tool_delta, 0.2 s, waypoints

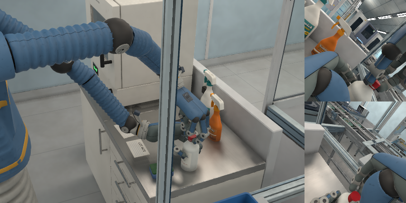R 190 968 1348, 1 100 -1, 75 -1 -67, 28, tips 27 48 198, 42 101 200, 11 102 199, -18 69 90. L 189 1050 1354, 58 21 -79, -80 0 -59, 63, tips 26 -27 198, 36 -116 200, 7 -116 200, -22 -114 193. Camera 1143, 1 51 86, 100 -2 0

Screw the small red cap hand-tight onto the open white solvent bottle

R500500500501501458510t500494500i500507500m500506500r500497507 L501500500500500500485t500469494i501518497m500509497r501506499
